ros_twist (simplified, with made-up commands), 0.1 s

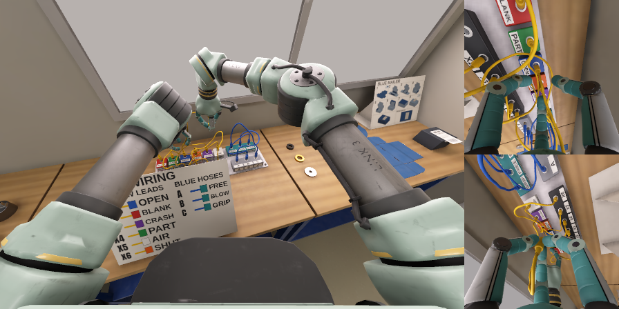R 631 92 272, 20 8 -98, -74 67 -10, 7, tips 0 -13 144, 8 5 143, -10 6 143. L 674 253 133, 19 -8 -98, 81 57 11, 38, tips 0 27 146, 23 -14 147, -24 -13 147. Base. Head 0 46. Camera 109 1 646, 69 0 -72, 0 -100 0

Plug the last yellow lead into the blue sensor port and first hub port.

right_twist: {linear: {x: 0.000, y: 0.000, z: 0.000}, angular: {x: 0.00, y: 0.00, z: 0.00}}
right_gripper: {position: 0.022}
right_thumb: {thumb_x: 0.000, thumb_y: 0.000, thumb_z: 0.000}
right_index: {index_x: 0.000, index_y: 0.000, index_z: 0.000}
right_middle: {middle_x: 0.000, middle_y: 0.000, middle_z: 0.000}
left_twist: {linear: {x: 0.001, y: 0.008, z: 0.062}, angular: {x: 0.00, y: 0.00, z: 0.00}}
left_gripper: {position: 0.039}
left_thumb: {thumb_x: 0.000, thumb_y: 0.000, thumb_z: 0.000}
left_index: {index_x: 0.000, index_y: 0.000, index_z: 0.000}
left_middle: {middle_x: 0.000, middle_y: 0.000, middle_z: 0.000}
cmd_vel: {linear: {x: 0.000, y: 0.000}, angular: {z: 0.00}}
head: {pan: 0.00, tilt: 0.00}
